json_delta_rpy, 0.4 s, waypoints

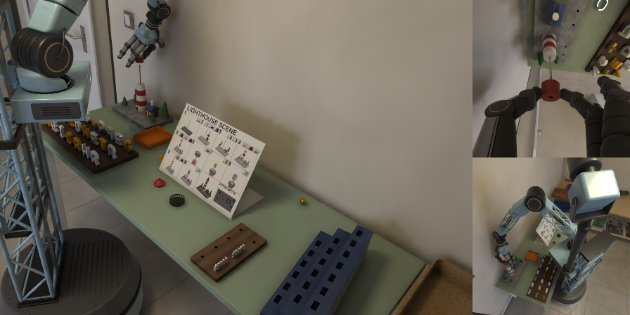R 368 596 308, -33 29 -90, -75 -66 6, 31, tips 0 -29 176, 30 95 177, 0 25 178, -30 95 177. Base. Camera 331 -1312 951, 24 81 -54, 97 -24 8

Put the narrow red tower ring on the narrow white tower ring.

{"arm": {"position": {"x": -0.7, "y": -2.1, "z": -56.2}, "rotation": {"roll": 0.0, "pitch": 0.0, "yaw": 0.1}, "grip": 0.10, "thumb": {"thumb_x": 0.0, "thumb_y": 7.6, "thumb_z": -2.0}, "index": {"index_x": 0.0, "index_y": -0.1, "index_z": 0.1}, "middle": {"middle_x": 0.0, "middle_y": -10.7, "middle_z": -3.1}, "ring": {"ring_x": 0.0, "ring_y": 0.4, "ring_z": -0.3}}, "base": {"forward": 0.1, "left": 0.0, "turn_left": 0.0}}
